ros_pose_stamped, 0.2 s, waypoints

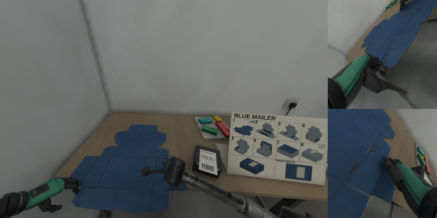R 430 -86 750, -15 -9 -98, 98 -17 -13, 31, tips 55 104 75, 26 145 95, 5 155 98, -17 145 97, -40 123 85. L 400 352 748, 11 -8 -99, -80 59 -14, 44, tips 15 -18 124, 21 -77 126, 4 -77 125, -12 -77 122, -27 -79 109. Base. Camera 165 -9 1288, 86 -9 -50, -9 -100 2
right_pose: {position: {x: 0.4298, y: -0.0858, z: 0.7496}, orientation: {x: -0.759, y: -0.645, z: 0.088, w: 0.014}}
right_gripper: {position: 0.0308}
right_thumb: {thumb_x: 0.0552, thumb_y: 0.1040, thumb_z: 0.0746}
right_index: {index_x: 0.0263, index_y: 0.1450, index_z: 0.0954}
right_middle: {middle_x: 0.0049, middle_y: 0.1546, middle_z: 0.0977}
right_ring: {ring_x: -0.0174, ring_y: 0.1450, ring_z: 0.0973}
right_little: {little_x: -0.0396, little_y: 0.1232, little_z: 0.0848}
left_pose: {position: {x: 0.3995, y: 0.3518, z: 0.7484}, orientation: {x: -0.448, y: 0.891, z: -0.061, w: 0.032}}
left_gripper: {position: 0.0439}
left_thumb: {thumb_x: 0.0151, thumb_y: -0.0178, thumb_z: 0.1240}
left_index: {index_x: 0.0212, index_y: -0.0767, index_z: 0.1257}
left_middle: {middle_x: 0.0042, middle_y: -0.0766, middle_z: 0.1248}
left_ring: {ring_x: -0.0121, ring_y: -0.0766, ring_z: 0.1216}
left_little: {little_x: -0.0275, little_y: -0.0792, little_z: 0.1092}
base: {forward: 0.0000, left: 0.0000, turn_left: 0.000}

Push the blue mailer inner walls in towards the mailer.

right_pose: {position: {x: 0.4242, y: -0.0892, z: 0.7524}, orientation: {x: -0.764, y: -0.638, z: 0.095, w: 0.020}}
right_gripper: {position: 0.0272}
right_thumb: {thumb_x: 0.0554, thumb_y: 0.1044, thumb_z: 0.0747}
right_index: {index_x: 0.0273, index_y: 0.1420, index_z: 0.0984}
right_middle: {middle_x: 0.0040, middle_y: 0.1523, middle_z: 0.1019}
right_ring: {ring_x: -0.0174, ring_y: 0.1451, ring_z: 0.0972}
right_little: {little_x: -0.0396, little_y: 0.1231, little_z: 0.0853}
left_pose: {position: {x: 0.3989, y: 0.3549, z: 0.7550}, orientation: {x: -0.437, y: 0.897, z: -0.061, w: 0.032}}
left_gripper: {position: 0.0444}
left_thumb: {thumb_x: 0.0152, thumb_y: -0.0176, thumb_z: 0.1240}
left_index: {index_x: 0.0207, index_y: -0.0773, index_z: 0.1258}
left_middle: {middle_x: 0.0043, middle_y: -0.0768, middle_z: 0.1249}
left_ring: {ring_x: -0.0130, ring_y: -0.0772, ring_z: 0.1217}
base: {forward: 0.0003, left: 0.0000, turn_left: 0.000}
